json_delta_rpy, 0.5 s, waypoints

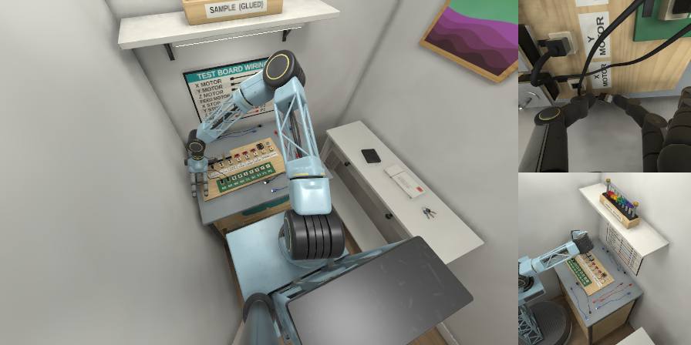R 607 314 42, -4 27 -96, -99 9 7, 31, tips 0 -28 176, 30 125 157, 0 26 178, -30 124 157. Base. Camera 5 178 901, 50 -20 -84, -37 -93 0

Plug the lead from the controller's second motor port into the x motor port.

{"arm": {"position": {"x": -0.7, "y": 0.0, "z": -1.7}, "rotation": {"roll": 0.4, "pitch": -0.2, "yaw": 0.4}, "grip": 0.14, "thumb": {"thumb_x": 0.0, "thumb_y": 5.0, "thumb_z": -0.2}, "index": {"index_x": 0.0, "index_y": 0.2, "index_z": 0.4}, "middle": {"middle_x": 0.0, "middle_y": -4.0, "middle_z": 0.0}, "ring": {"ring_x": 0.0, "ring_y": -0.5, "ring_z": 0.1}}, "base": {"forward": 0.1, "left": 0.0, "turn_left": 0.0}}
